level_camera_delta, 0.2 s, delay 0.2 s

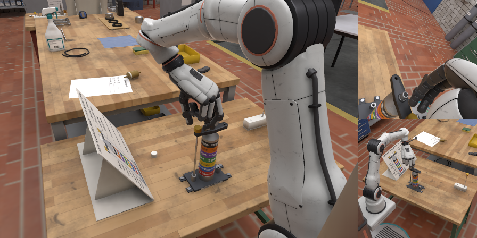R 75 459 691, 0 100 0, 95 0 -31, 33, tips 21 39 176, 34 94 178, 9 94 178, -14 57 94, -31 55 84. Base. Camera 725, 2 55 84, 100 -3 0

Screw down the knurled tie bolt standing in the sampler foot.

R499500500500465500501t500500500i500500500m500500500l500501500
